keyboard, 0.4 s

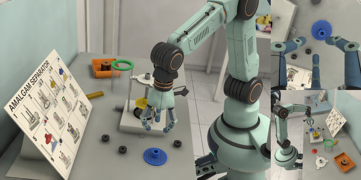R 115 558 728, 0 100 1, -10 1 -99, 49, tips 0 -33 147, 28 16 146, -28 16 146. Base. Camera 685, 4 51 86, 100 -7 0

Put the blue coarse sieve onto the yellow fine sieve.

> d4 f50 s21 x1
